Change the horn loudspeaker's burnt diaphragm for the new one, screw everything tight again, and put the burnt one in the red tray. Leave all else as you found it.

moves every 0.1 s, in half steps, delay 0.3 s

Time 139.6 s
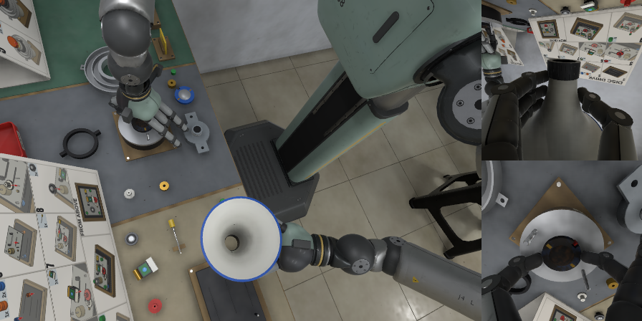C567 R479680341500600500594500467048t500466630i523602629m500532631r477603629e483573406 L532649268401512510490497401038t500529645i523475646m500474646r477467646e639585228

Rt500503500i500494505m500495498r500494505
R500502503i500494505r500494505
Ri500493505r500494505
Ri500495503
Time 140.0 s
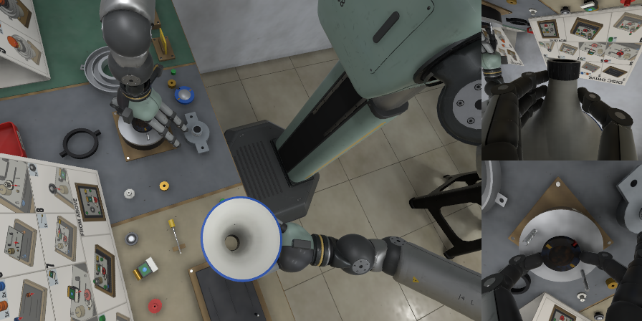C567 R479680341500600500594500467047t500466631i523599632m500531631r477599632e483573406 L532649268401512510490497401038t500529645i523475646m500474646r477467646e639585228

Ri500497502r500499501
Ri500498501r500502499
R500498503
R500492503
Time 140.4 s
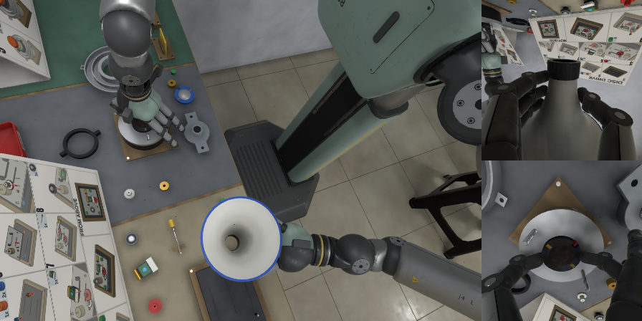C567 R479680341500600500594500467047t500466631i523591638m500531631r477593637e483573406 L532649268401512510490497401038t500529645i523475646m500474646r477467646e639585228

R502486504t500503498m500494498
R500480503m500495499
R501472501t500503498i500499501m500494499
R506448497500498500500t500504498i500497502r500500499
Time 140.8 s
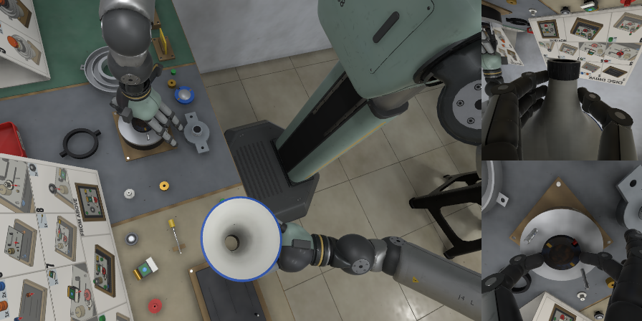C567 R479679341500600500594500467045t500467631i523589639m500530630r477593637e483573406 L531649268401512510490497401038t500529645i523475646m500474646r477467646e639585228

R515430487500496500500t500505498i500495503m500493498r500499501
R539442462500488500500t500506497i500494503m500492497r500498501
R565468438500480500500i500494503m500491497r500499500
R582488423501476499500i500494503e522490416
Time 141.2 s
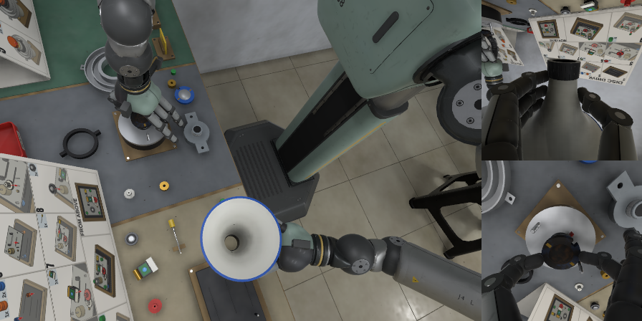C567 R479671341500600500595500468045t500467630i523587640m500530631r477591638e483569407 L531649268401512510490497401038t500529645i523475646m500474646r477467646e639585228

R584498423501476499500
R579516432500478500500
R568538443497482500500t500505498i500498501r500504498
R540570469497490500500
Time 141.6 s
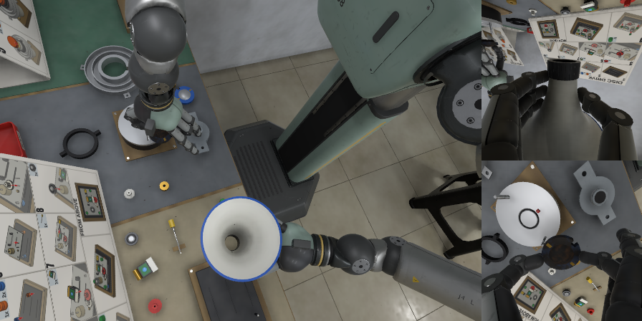C567 R493665326500600501598500482045t500467629i523581644m500530631r477585642e486564396 L532649268401512510490497401038t500529645i523475646m500474646r477467646e639585228

R511592494
R500584503
R499560504t500504499m500493498r500500499
R501538501t500501499m500498499r500499500
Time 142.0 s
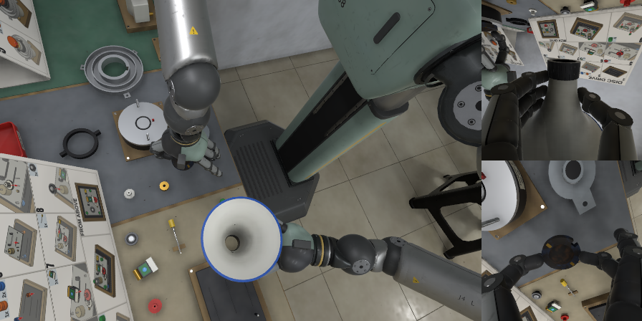C567 R505676316500600500600500493045t500467629i523578645m500530631r477588641e491570382 L532649268401512510490497401038t500529645i523475646m500474646r477467646e639585228

R501524501t500500501m500501500
R503512503500498500500t500499501r500499501
Rm500502500r500498502
R499500504t500499502r500499501
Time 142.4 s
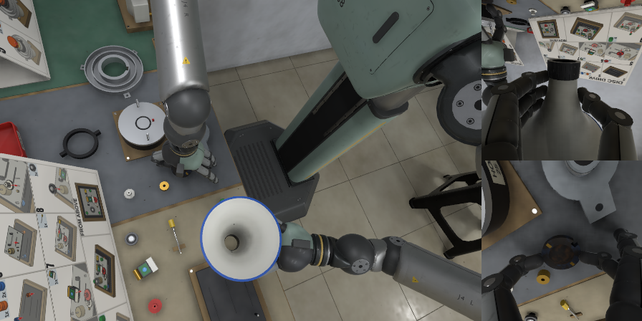C567 R505689316500600500600500492045t500467629i523578645m500530631r477587640e492580380 L531649268401512510490497401038t500529645i523475646m500474646r477467646e639585228

Rt500496505m500504503r500501500
Rt500495507i500505497m500506507r500505496
Rt500497504i500512494r500508494
Rt500499500i500519488r500508495
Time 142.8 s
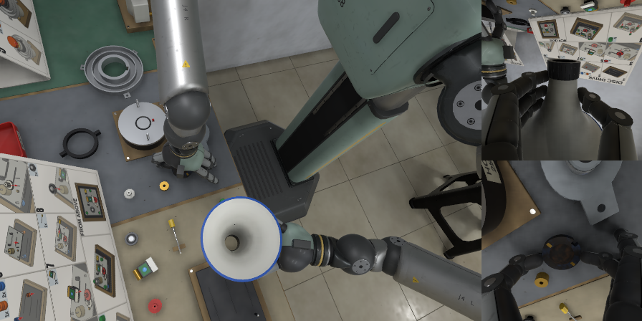C567 R504690316501600500600500493048t500466631i523579645m500532631r477587642e492581379 L532649268401512510490497401038t500529645i523475646m500474646r477467646e639585228

Rm500500501r500511492
R501494501i500511491r500509493
R500476503t500500499i500507494r500504496
R500454503t500499501r500504497e497466503
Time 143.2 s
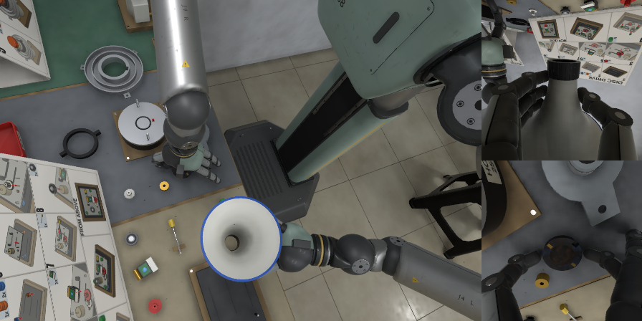C567 R504690316500600500600500493058t500462636i523593637m500538638r477595636e492581379 L532649268401512510490497401038t500529645i523475646m500474646r477467646e639585228

R500424503t500499501
R500402508
R499408535
R499430565
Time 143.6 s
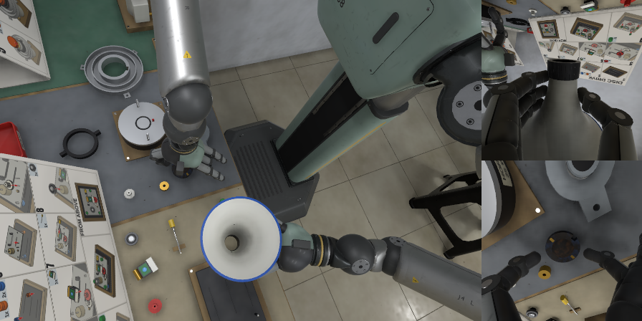C567 R504683317500600500600500493058t500462636i523602630m500537638r477601630e492578380 L531649268401512510490497401038t500529645i523475646m500474646r477467646e639585228

R498460592
R497482610e474480594
R500494619e480486597
R500496619
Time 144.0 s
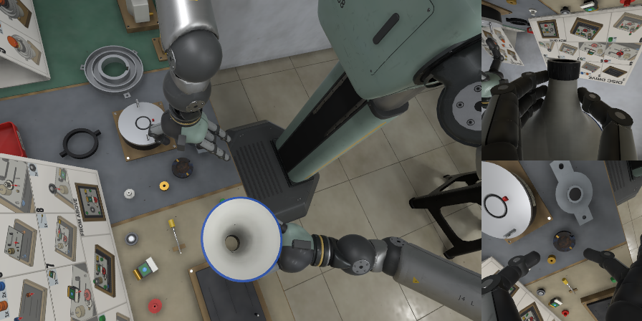C567 R504666326500600500600500493059t500461636i523602629m500537638r477602630e488566389 L532649268401512510490497401038t500529645i523475646m500474646r477467646e639585228

R501498617
R500502613
R498524598
R499548576
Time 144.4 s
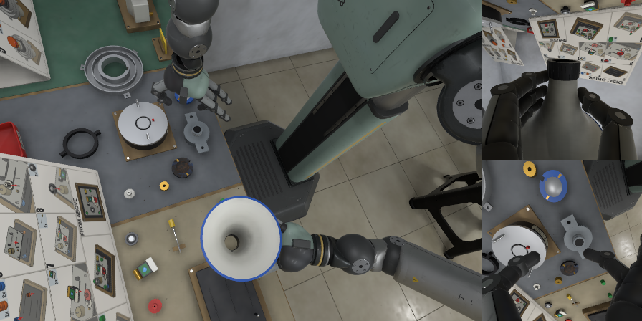C567 R503665351500600500600500493059t500461636i523602629m500537638r477602630e483563411 L531649268401512510490497401038t500529645i523475646m500474646r477467646e639585228

R502556544e499532527
R503550517e497524500
R503528503e497516494
hold
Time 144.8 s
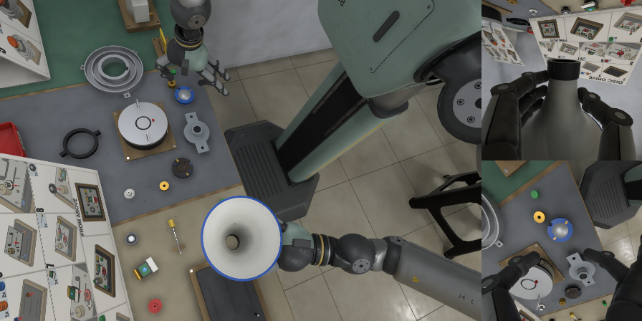C567 R503671369500600500600500493059t500461636i523602629m500537638r477602630e483566431 L532649268401512510490496401038t500529645i523475646m500474646r477467646e639585228

R501500501
hold
R501502501
R500518500
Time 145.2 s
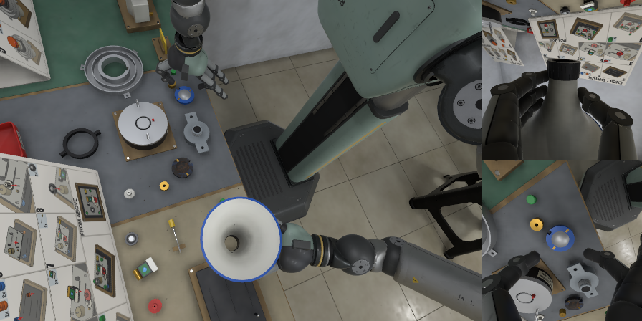C567 R503677370500600500600500493059t500461636i523602629m500537638r477602630e483570431 L532649268401512510490497401038t500529645i523475646m500474646r477467646e639585228

R499534501500498500500
R497542503
R499542504
R500534503
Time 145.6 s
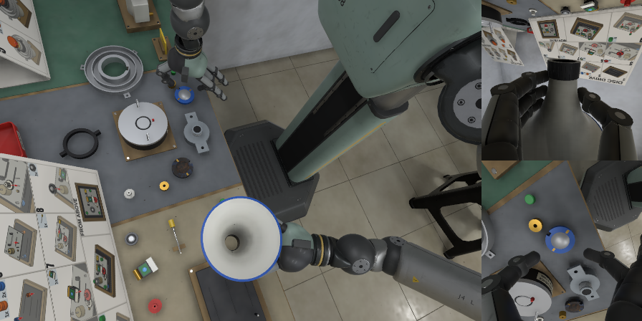C567 R503679370500600500600500493059t500461636i523602629m500537638r477602630e483571431 L532649268401512510490497401038t500529645i523475646m500474646r477467646e639585228

R501522501
R500518500
R501516501
R501510501
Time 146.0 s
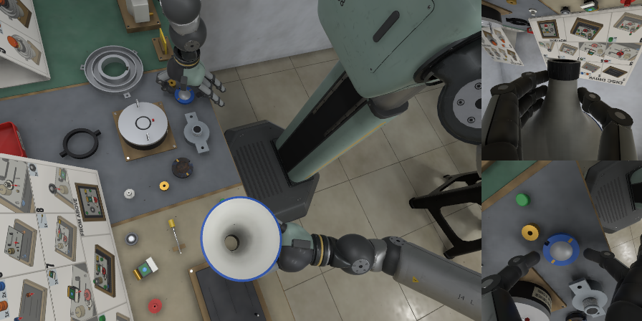C567 R503688370500600501600500494059t500461636i523602629m500537638r477602630e482577429 L531649268401512510490497401038t500529645i523475646m500474646r477467646e639585228

hold
hold
Rt500502497m500498497
Rt500505493m500495493
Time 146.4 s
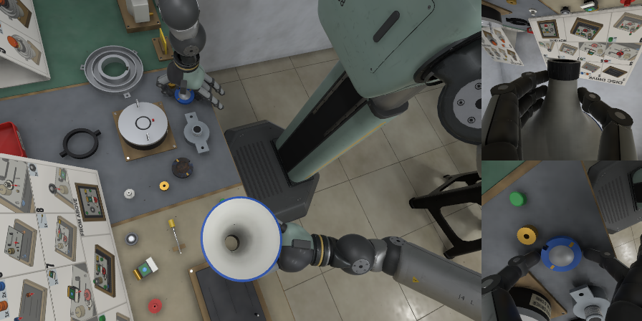C567 R503691370500600500600500494059t500461636i523602629m500537638r477602630e482580429 L532649268401512510490497401038t500529645i523475646m500474646r477467646e639585228

hold
Rm500495496
Rt500501501m500498500
Rt500500505i500498502m500495500r500498502
Rt500503505i500495504m500492499r500494505
Rt500504503i500494505m500491499
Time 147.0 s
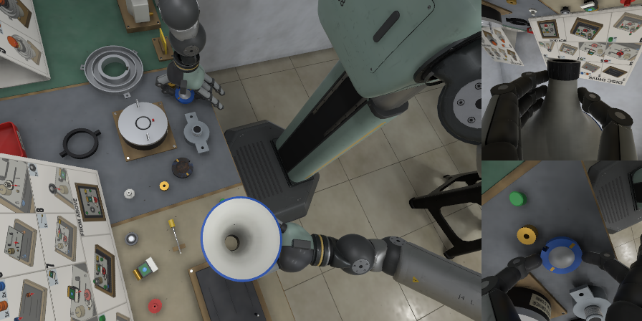C567 R503691370500600500600500494050t500465629i523602629m500533631r477602630e482580429 L532649268401512510490497401038t500529645i523475646m500474646r477467646e639585228

Rt500506499i500494505m500492496r500494505
R500498503t500507496i500494505r500494505
R500490503i500493505r500493505
R501480501i500493504
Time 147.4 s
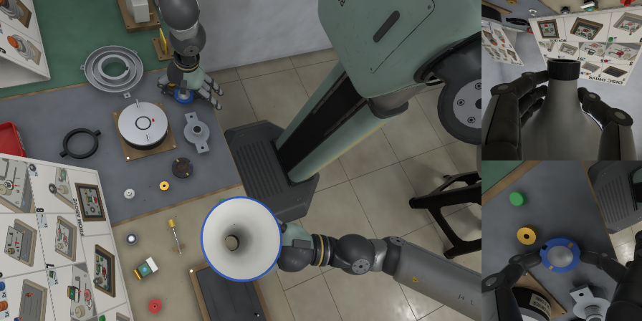C567 R503691370500600500600500494049t500464635i523597633m500530632r477597634e482580429 L532649268401512510490497401038t500529645i523475646m500474646r477467646e639585228

R501466501i500493504
R501452501i500493504m500492498r500495503e502464504 Le500500500
R501428501i500493504r500495503e502446510
R503410500500504500500i500493504r500495503
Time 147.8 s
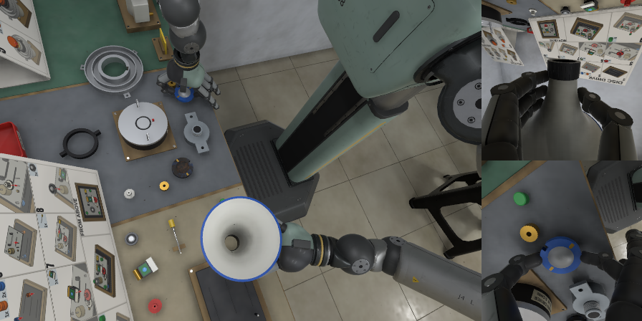C567 R503688370500600500600500494048t500465632i523589639m500531631r477590639e482578429 L531649268401512510490497401038t500529645i523475646m500474646r477467646e639585228

R491414489500528500500i500493503r500496502
R477432475500558500500
R465462464501582499500
R461488457501594499500r500497501e496498466
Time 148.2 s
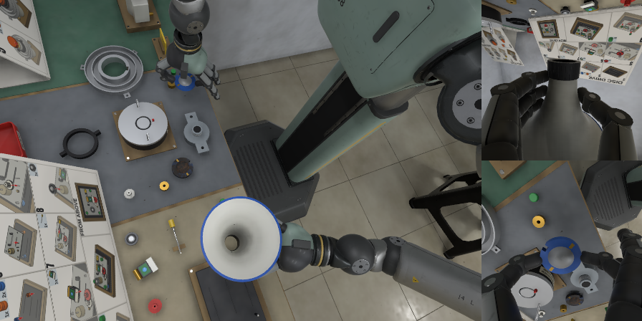C567 R503672369500600500600500491048t500465632i523581643m500531631r477585642e483568431 L532649268401512510490497401038t500529645i523475646m500474646r477467646e639585228

R459500456500598500500e499486455
R461498454499600501500e500486456
R461496454499600501500r500497501
R458496454500600500500e499508458
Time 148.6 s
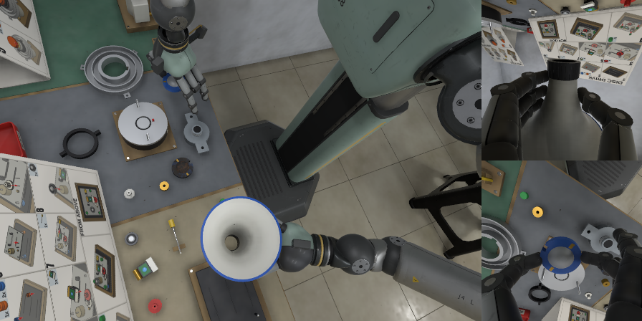C567 R495665360501600500575500434048t500465632i523577645m500531631r477581644e483564428 L531649268401512510490497401038t500529645i523475646m500474646r477467646e639585228

R458498454500600500500e500500456
R462502456499598501500e502508455
R467524460499588501500e499530460
R472544468499570501500e499544463
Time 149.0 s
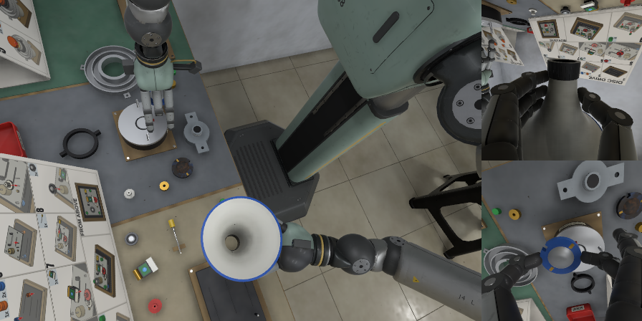C567 R486665350501600500510500401048t500465632i523577645m500531631r477578645e483564418 L532649268401512510490497401038t500529645i523475646m500474646r477467646e639585228

R483552483500540500500e499542472
R494544497
R500524503499502501500m500493499
hold
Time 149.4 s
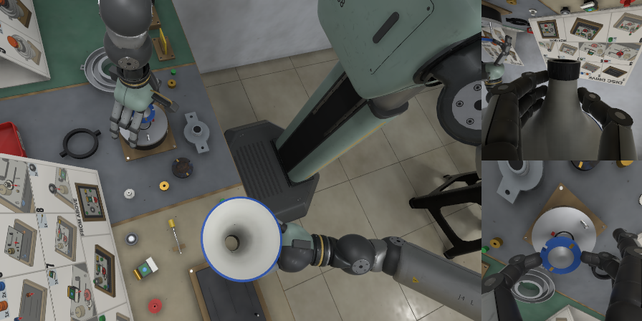C567 R479671342500600500453500412048t500465632i523577645m500531631r477578645e483568410 L532649268401512510490497401038t500529645i523475646m500474646r477467646e639585228

hold
hold
hold
R501504501499498499500
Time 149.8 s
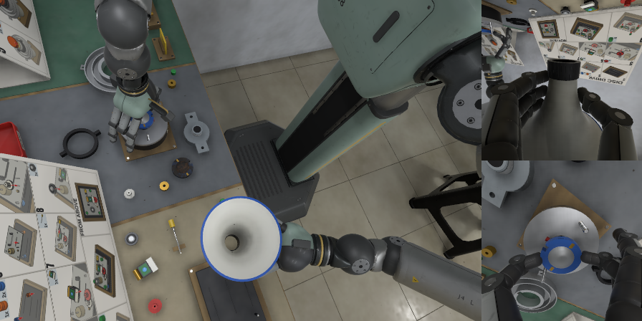C567 R478676342500600500451500413048t500466632i523577645m500532631r477578645e483573408 L532649268401512510490497401038t500529645i523475646m500474646r477467646e639585228

R501508501497496497500
R502510504496496496500
R502510504
R501510501497498497500
R501508501
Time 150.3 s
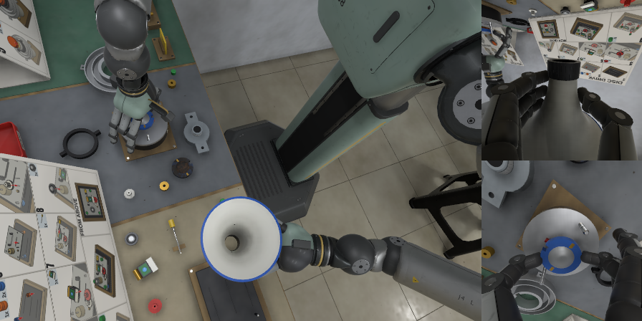C567 R478677341501600499452500412048t500466632i523577645m500532631r477578645e483573408 L532649268401512510490497401038t500529645i523475646m500474646r477467646e639585228

R501508501
R501508501
R501506501
R501498501
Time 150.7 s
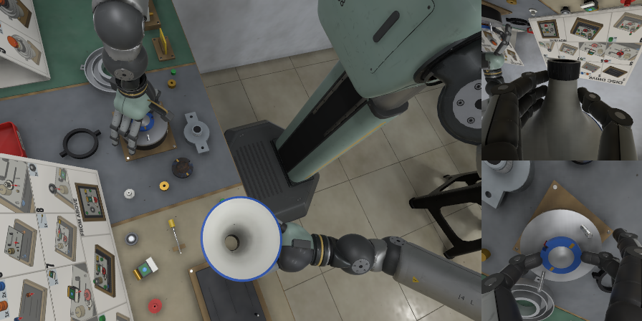C567 R478679341504600497453499412048t500466632i523577645m500532631r477578645e482575410 L531649268401512510490497401038t500529645i523475646m500474646r477467646e639585228

hold
hold
hold
hold
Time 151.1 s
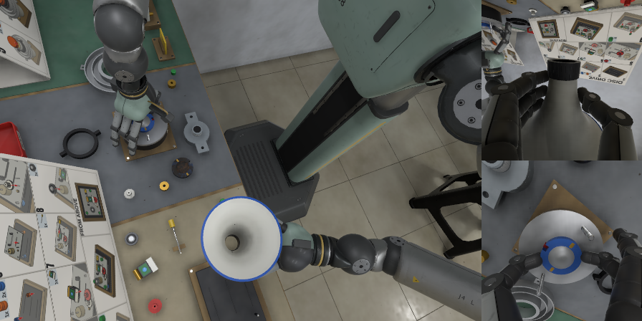C567 R478680341503600497453499412048t500466632i523577645m500532631r477578645e483576409 L532649268401512510490497401038t500529645i523475646m500474646r477467646e639585228

hold
hold
R501496501500498500500t500502500m500497500
R503494503t500500501m500500501
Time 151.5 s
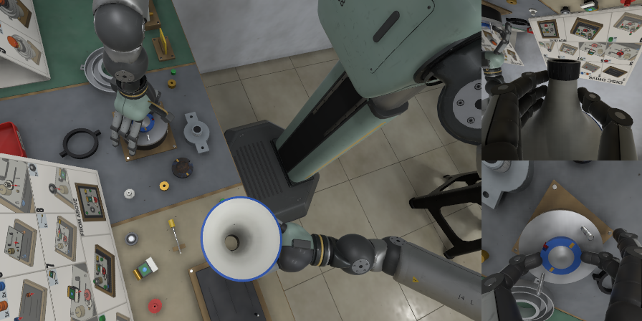C567 R478680341503600497453499412048t500466632i523577645m500532631r477578645e483576409 L532649268401512510490497401038t500529645i523475646m500474646r477467646e639585228

R502492504499500501500t500499501m500501501
R500482503m500501501
R500470503500502500500t500500501m500501502
R502456504501502501500t500498503i500502499m500502504r500502499
R502446504504500504500
